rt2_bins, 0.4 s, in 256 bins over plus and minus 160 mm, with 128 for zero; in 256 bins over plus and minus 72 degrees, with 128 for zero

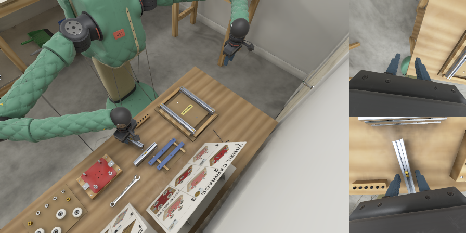R 587 -391 36, 0 -1 -100, 19 -98 1, 40. L 692 270 152, -1 0 -100, -1 -100 0, 40. Base. Camera 1018 -549 974, -32 37 -87, 74 67 2

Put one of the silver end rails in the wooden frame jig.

0 128 128 127 128 128 128 228 128 128 128 128 128 128 163 128 128 128
